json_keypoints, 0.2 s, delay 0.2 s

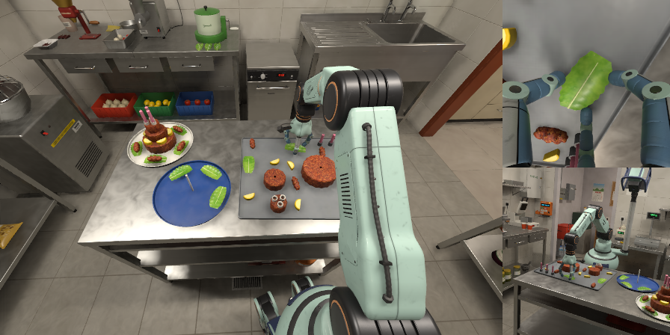R 557 -209 879, 0 0 -100, 84 -55 0, 61, tips 0 -38 147, 34 20 147, -33 19 147. Base. Head -20 52. Camera 45 185 1497, 59 -21 -78, -34 -94 0
{"arm": {"points": [557.1, -209.0, 999.2, 523.5, -186.9, 879.1, 591.1, -231.3, 879.3], "thumb": [0.0, -37.6, 147.1], "index": [33.8, 20.0, 146.9], "middle": [-33.2, 19.5, 146.9]}, "base": [0.0, 0.0, 0.000], "head": [-0.342, 0.899]}

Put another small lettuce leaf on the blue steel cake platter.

{"arm": {"points": [557.1, -208.9, 998.6, 530.0, -191.3, 878.5, 584.5, -227.1, 878.6], "thumb": [0.0, -33.2, 145.4], "index": [29.5, 16.9, 145.3], "middle": [-28.9, 16.4, 145.2]}, "base": [-0.1, 0.2, 0.000]}
